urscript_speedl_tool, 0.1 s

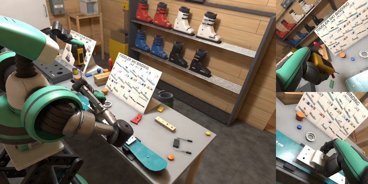R -211 714 912, -2 100 0, 70 2 71, 36, tips 16 20 124, 24 72 126, 7 72 125, -10 43 56, -22 42 51. L -349 505 1140, -1 100 1, -71 0 -70, 36, tips 16 -21 124, 22 -72 125, 4 -72 126, -13 -63 121, -28 -68 109. Base. Camera 817, 3 55 83, 100 -5 0

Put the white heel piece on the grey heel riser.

speedl(in_tool([0.007, -0.004, 0.004, 0.00, 0.00, 0.00]), a=5) # right
rq_move(198) # right
set_thumb([0.000, 0.000, 0.000]) # right
set_index([0.000, 0.000, 0.000]) # right
set_middle([0.000, 0.000, 0.000]) # right
set_ring([0.000, 0.000, 0.000]) # right
set_little([0.000, 0.000, 0.000]) # right
speedl(in_tool([0.000, 0.000, 0.000, 0.00, 0.00, 0.00]), a=5) # left
rq_move(200) # left
set_thumb([-0.008, -0.001, 0.009]) # left
set_index([0.000, 0.000, 0.000]) # left
set_middle([0.000, 0.000, 0.000]) # left
set_ring([0.000, 0.014, -0.001]) # left
set_little([0.000, 0.000, 0.000]) # left
set_base([0.000, 0.000, 0.00])
